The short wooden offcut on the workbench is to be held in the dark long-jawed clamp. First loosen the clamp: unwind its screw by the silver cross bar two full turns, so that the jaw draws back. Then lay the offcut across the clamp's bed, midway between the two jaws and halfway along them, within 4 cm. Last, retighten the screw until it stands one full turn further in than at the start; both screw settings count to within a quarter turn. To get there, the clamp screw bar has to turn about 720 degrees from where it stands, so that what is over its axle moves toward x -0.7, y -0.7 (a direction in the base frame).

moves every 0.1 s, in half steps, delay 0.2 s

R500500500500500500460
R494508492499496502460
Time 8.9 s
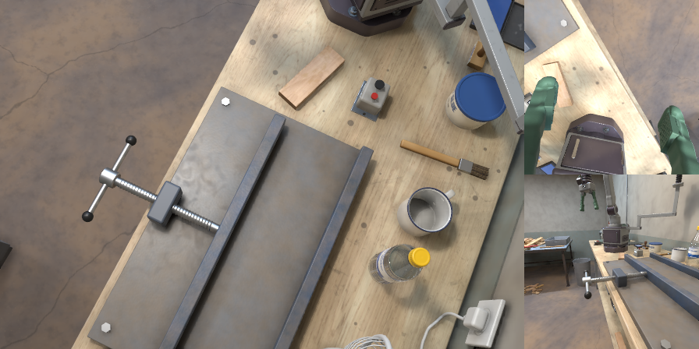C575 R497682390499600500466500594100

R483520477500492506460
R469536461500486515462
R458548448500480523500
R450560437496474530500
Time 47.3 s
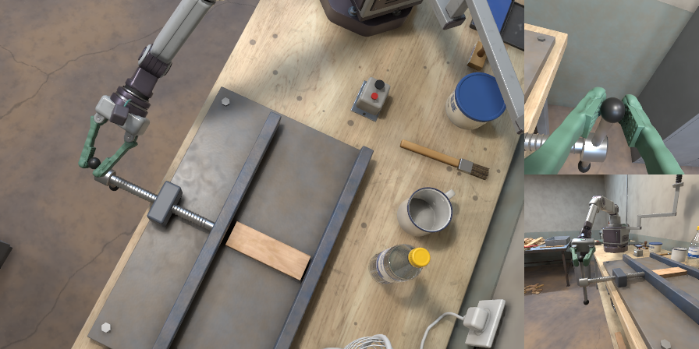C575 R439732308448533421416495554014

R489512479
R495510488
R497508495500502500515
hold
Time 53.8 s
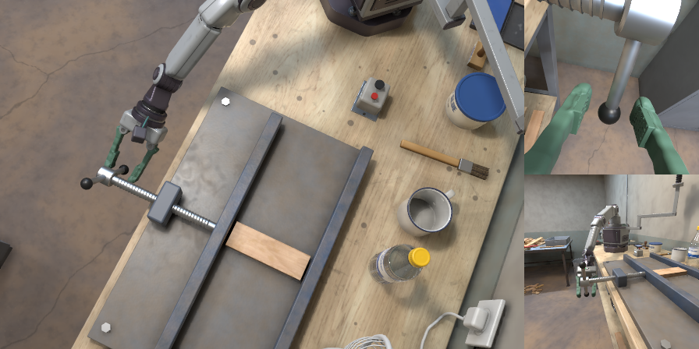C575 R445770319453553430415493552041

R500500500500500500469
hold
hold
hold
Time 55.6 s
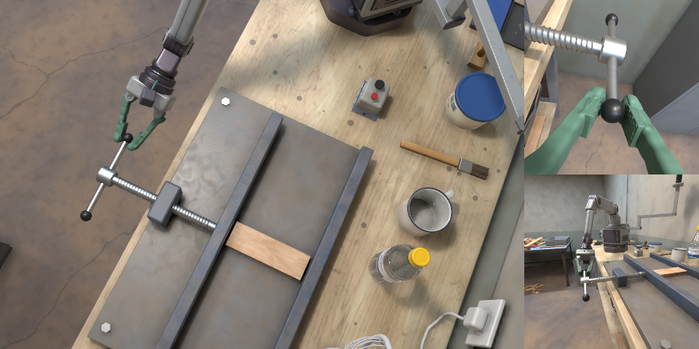C575 R450749328451547426415494553015

R471428437483500508500
R463444420486500507500
R463470420488500505500
R468492432
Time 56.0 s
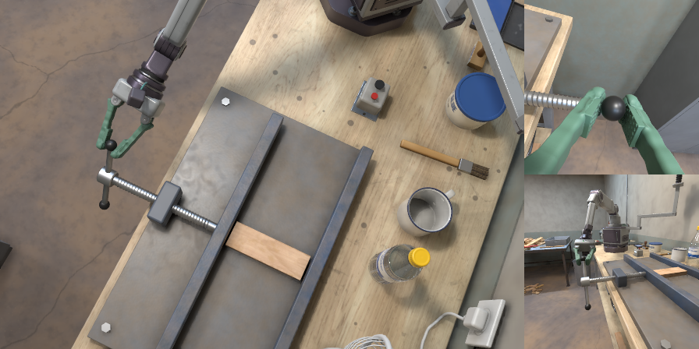C575 R445734318448537423416495554015

R473504443
R481510456
R487510470
R492508481
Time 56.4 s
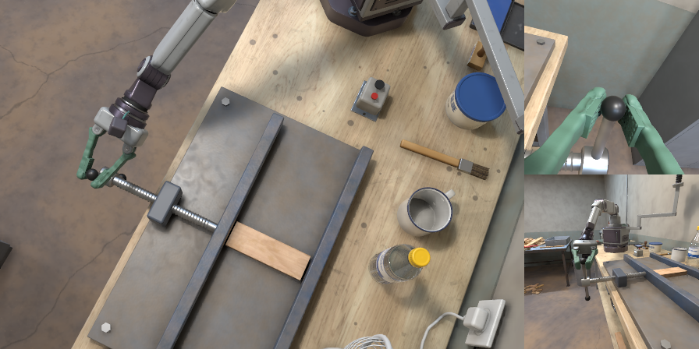C575 R439733304447533422416495554014

R494504490498500499515
hold
R500502500
hold
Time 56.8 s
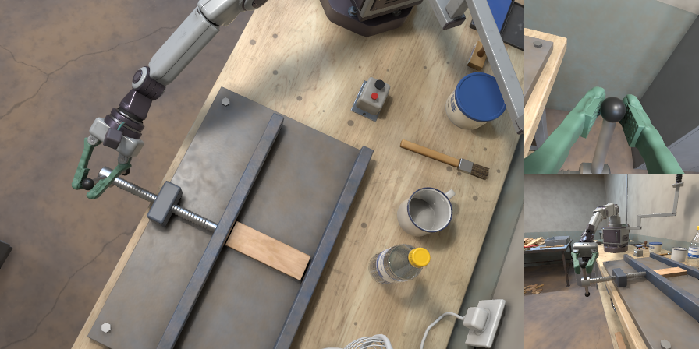C575 R437734300448532421416496554022

R503502505500500500512
R511510521504500499500
R519518538507500498500
R525530554509500496500
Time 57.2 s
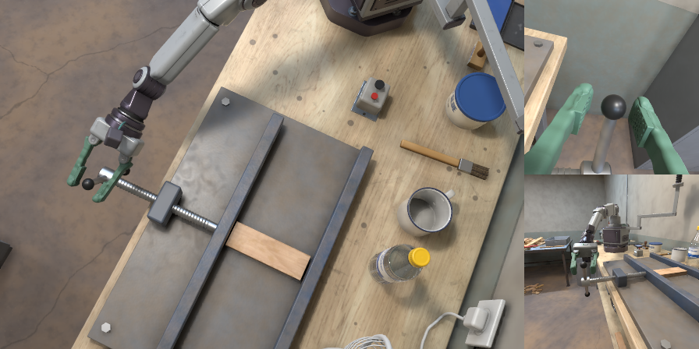C575 R438735301448533421416496554040

R532542568512498495500
R532560568512498493500
R527580557512498493500
R516598533514500493500
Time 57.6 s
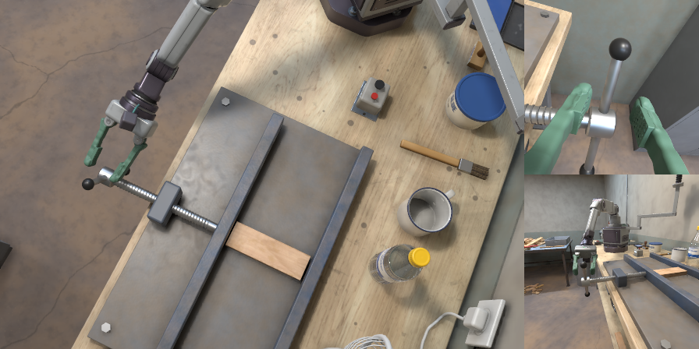C575 R443742314449540424416494553041

R504602507514500493500
R500592494512498493500
R496572491510498494500
R496542493507500498500
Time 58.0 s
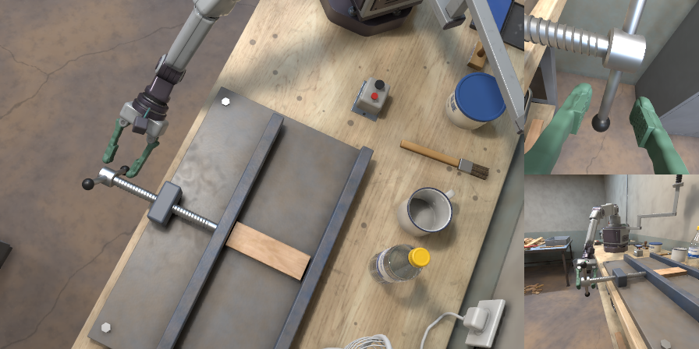C575 R446763319452550428415494552041

R499516498
hold
R498500499500502500469
hold
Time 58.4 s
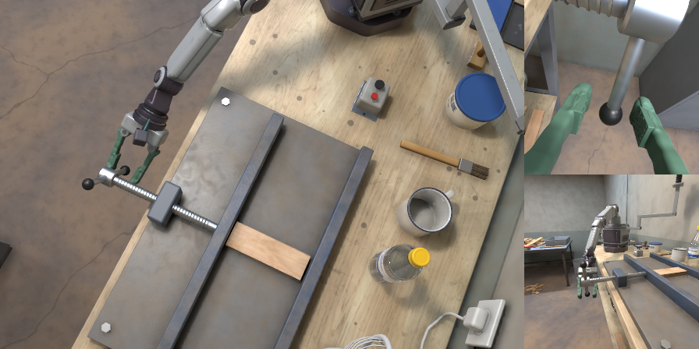C575 R446771318453553430415493552041

hold
hold
hold
hold
hold
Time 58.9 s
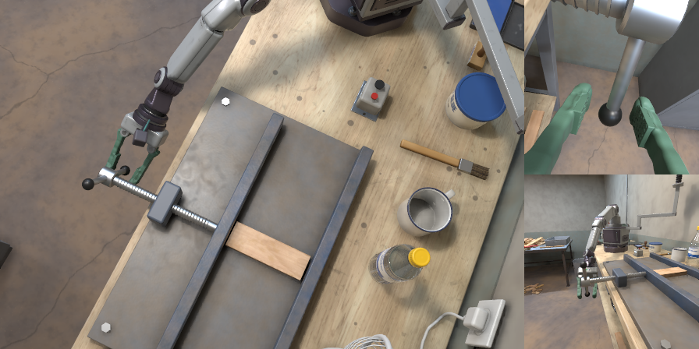C575 R445771318453553430415493552041

hold
hold
R504496507
R510490519501500498504
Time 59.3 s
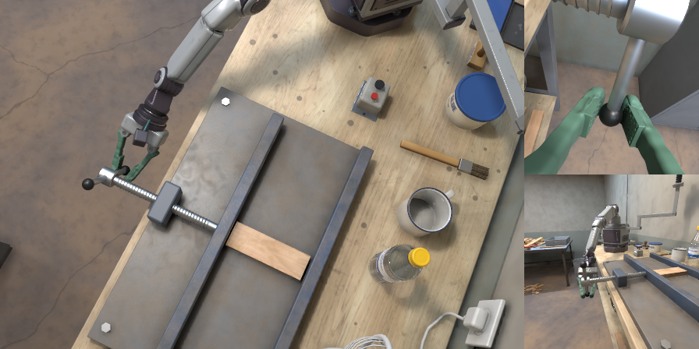C575 R446771318453553430415493552016

R515478529500498500500
R518464536498500501500
R519450538496500501500
R516428533493500502500
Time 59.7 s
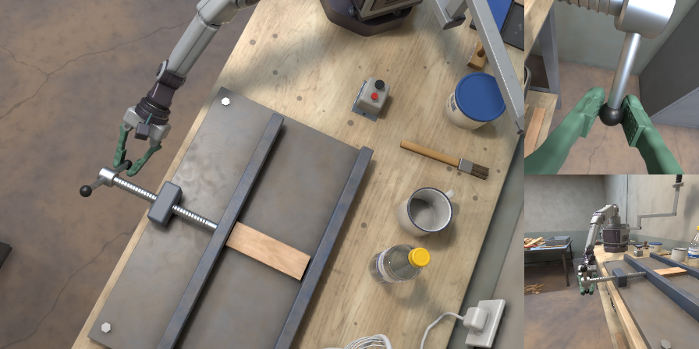C575 R447768321453554430415493552016

R512412524490500506500
R503404503486502507500
R494406484484500506500
R485412463483500508500
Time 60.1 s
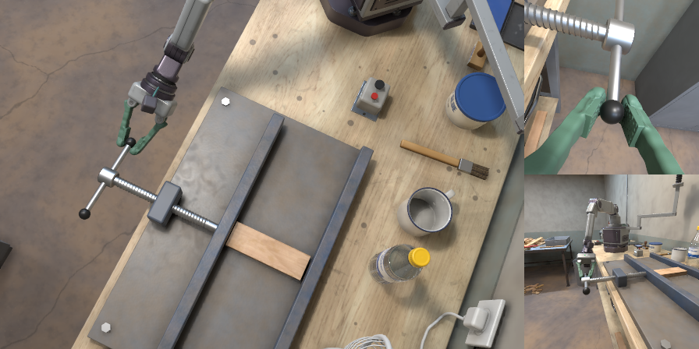C575 R451754328451549428415493553015

R475422444483502508500
R466440425484502506500
R463460418486500505500
R466484425
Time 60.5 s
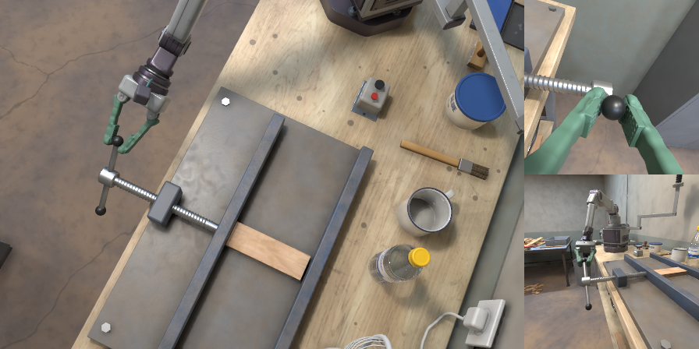C575 R448737321448539424416494554015

R471500437495500503500
R478508451
R483510462
R490508477
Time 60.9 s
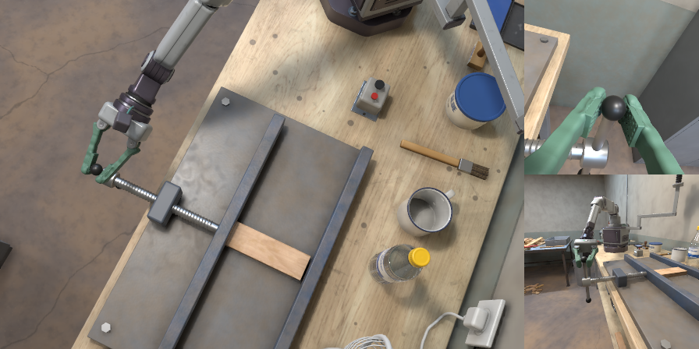C575 R440732306448533422416495554014

R495504488500500500515
R497502495500500500514
hold
hold
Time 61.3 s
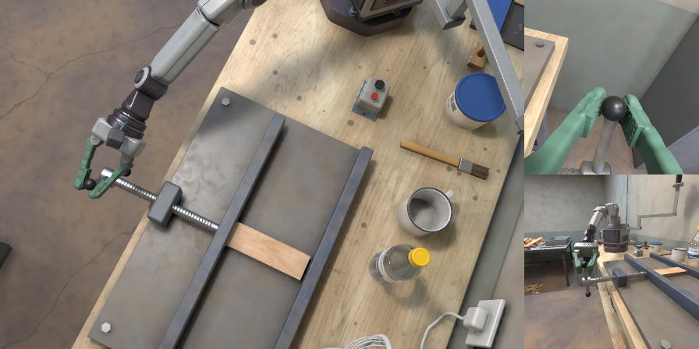C575 R438734300448532421416496554018

R500502500500500500513
R509508515502500499500
R518516536505500497500
R523526556507500496500
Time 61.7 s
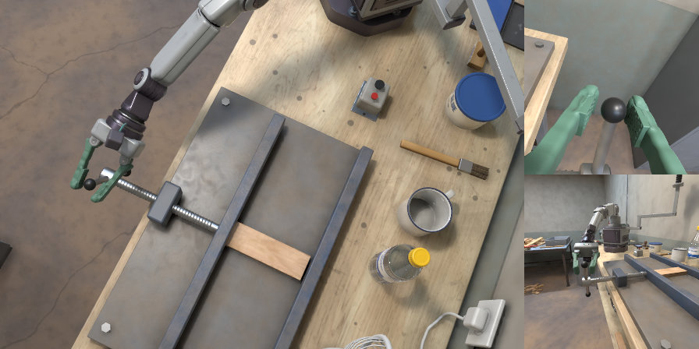C575 R438734300448533421416496554031

R533542571512498495500
R533560571514498493500
R528580559514500493500
R518596536514500493500
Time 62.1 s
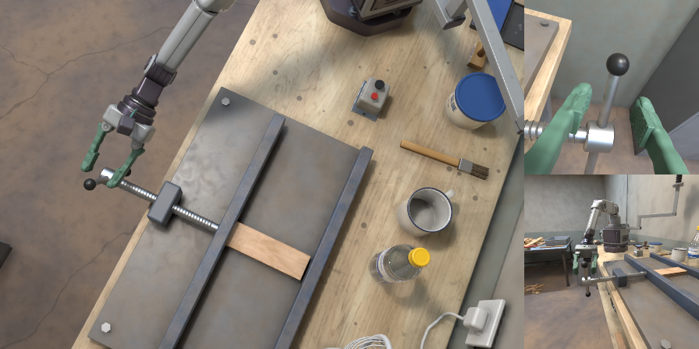C575 R443740311449538423416495554041

R507602512514498493500
R499594496512498493500
R497574489510500494500
R498546493507500498500
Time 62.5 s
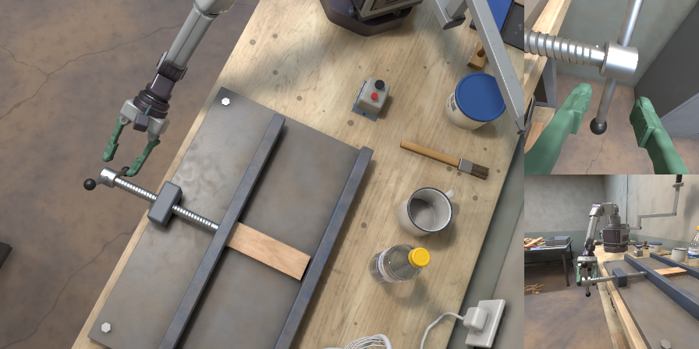C575 R447760319451549427415494552041

R499518498
hold
hold
R498498499501500498469
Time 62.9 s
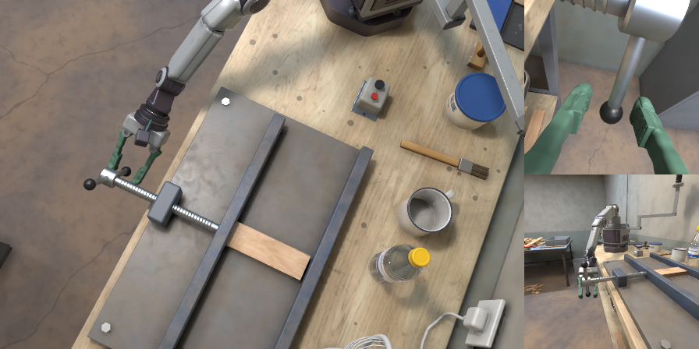C575 R446771318453553430415493552041

hold
R500500500
hold
hold
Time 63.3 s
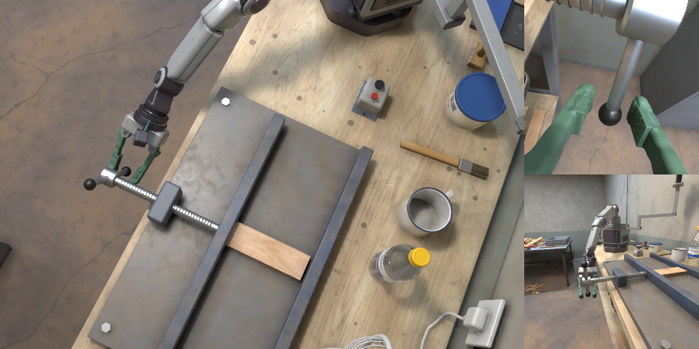C575 R446771317454554430415494552027

hold
hold
hold
R505494512
R512484526
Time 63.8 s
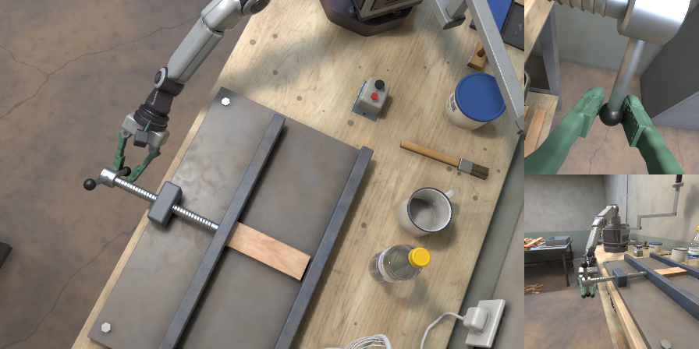C575 R446771317454554430415494552017

R516472535498502501500
R517460538498502501504
R517442538495500503500
R516420533493500504504
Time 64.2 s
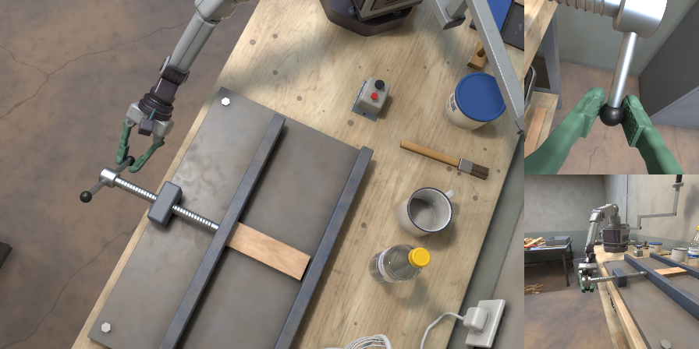C575 R449766323453553430415494552016

R510406517488500505500
R501404496486500507500
R490412475484502506500
R481418456483502508500
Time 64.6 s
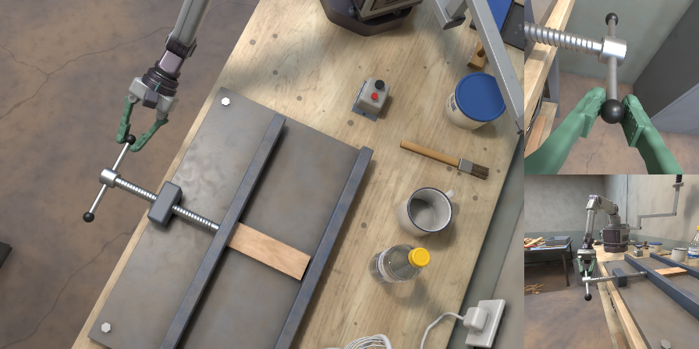C575 R452749328451546426415494553015

R471430437483500508500
R463446420486500507500
R463470418489500503500
R467494429
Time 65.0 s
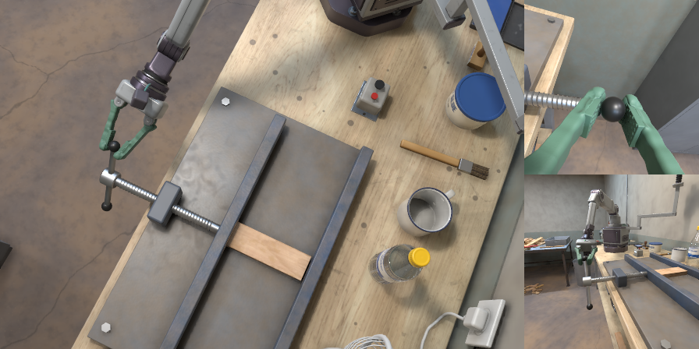C575 R447734317448536423416495554015

R474506442495500503500
R480512458
R487512470
R492510481
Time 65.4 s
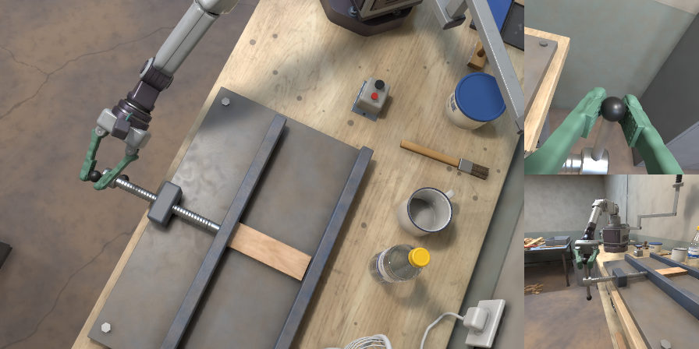C575 R440733303447532421416495554014

R496506491500500500514
hold
hold
hold
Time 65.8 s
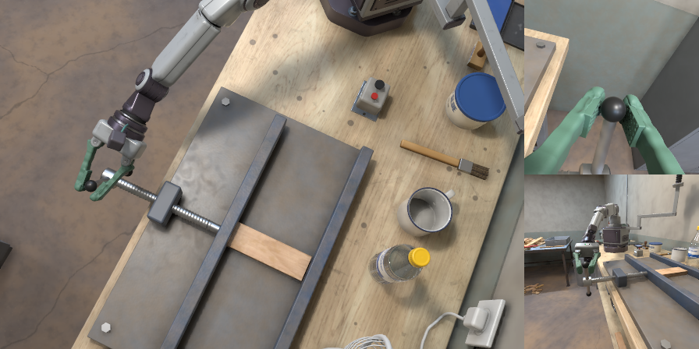C575 R438734300448532421416495554023

R503504505501500498513
R510512523503500497500
R519520544507500498500
R531534564511500497500
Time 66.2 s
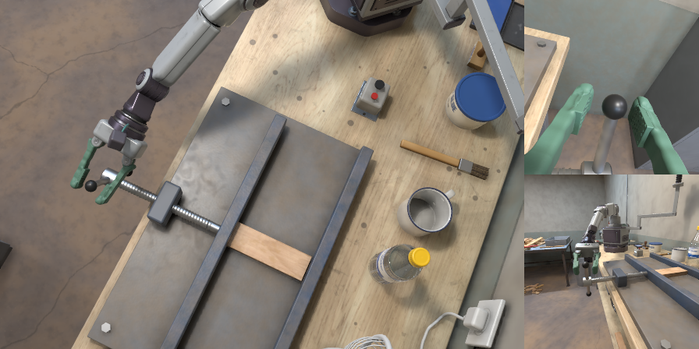C575 R439735300448533421416496554040

R537550574514500493500
R530570566515498491500
R523588547512498493500
R512600524512498493500
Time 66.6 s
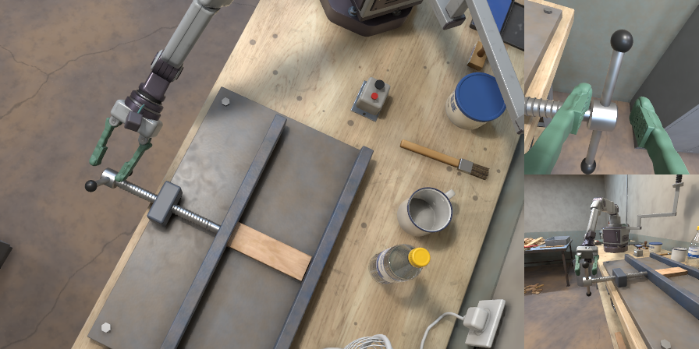C575 R445744314449541425416494554040

R501600502514500493500
R496584491512500495500
R497562489509500496500
R497532495
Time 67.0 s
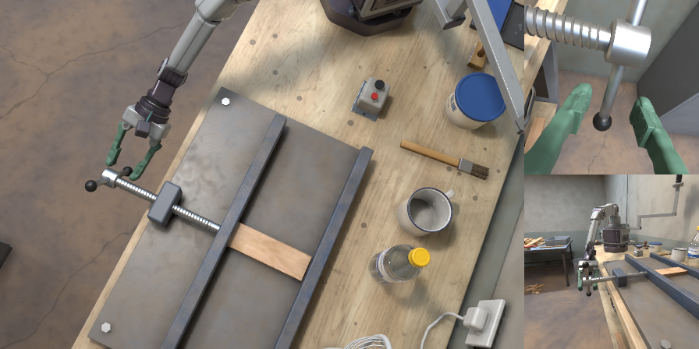C575 R447765318452551428415494552040

hold
hold
R499498498500500500469
hold
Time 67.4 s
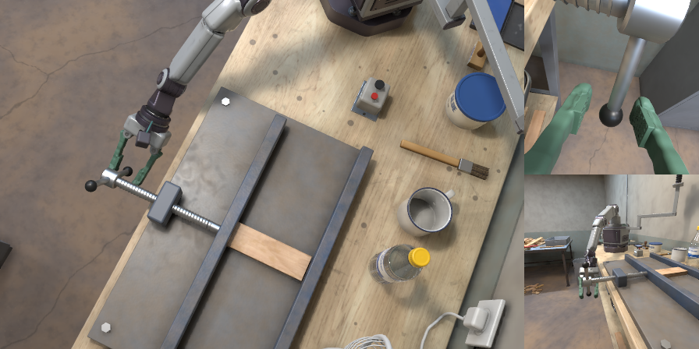C575 R447771317453553430415493552040

R500500500
hold
hold
hold
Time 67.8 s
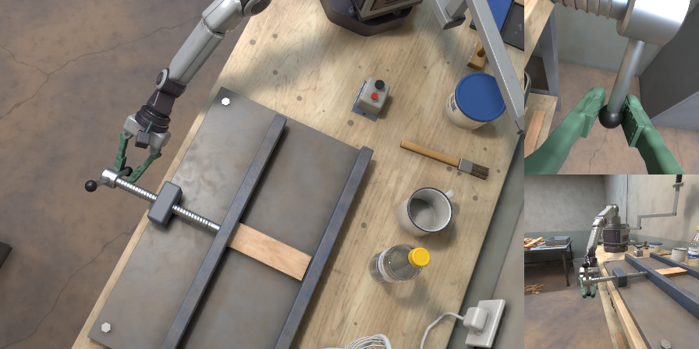C575 R447771317453553430415493552015

R501500502
R505494512
R513486522
R517472531
R521462539498500499500
